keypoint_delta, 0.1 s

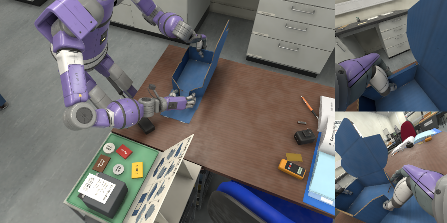R 34 983 834, 32 44 84, 93 1 -36, 66, tips 13 9 125, 21 91 126, 4 90 125, -13 98 122. L 147 980 1100, 28 94 -20, -49 -4 -87, 4, tips 14 -26 122, 20 -46 124, 3 -44 124, -12 -46 120. Base. Camera 1771, -3 80 60, 100 4 0

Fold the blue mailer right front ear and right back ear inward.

R501500506505500498496500502t501503500i500495500m500499500r500500500 L500502500502501504497500496t501477492i499511495m502509495r501502499 B500500500
